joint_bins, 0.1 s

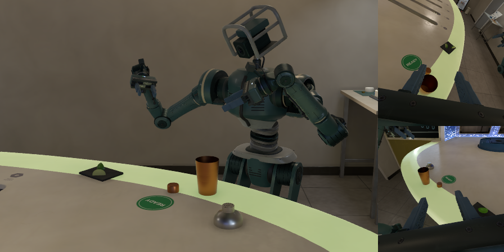R joints 13 53 39 119 -71 90 -31, 381 -332 1221, 57 73 -37, 82 -55 17, 55. L joints 67 43 -27 93 -77 81 -13, 527 165 1247, 31 -83 -47, -88 -44 20, 58. Torso joints 435. Base. Camera 1757 948 1516, -77 -59 -23, -61 80 -2

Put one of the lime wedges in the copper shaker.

132 133 113 116 124 127 118 108 128 128 122 122 118 127 128 134 128 128 128 128
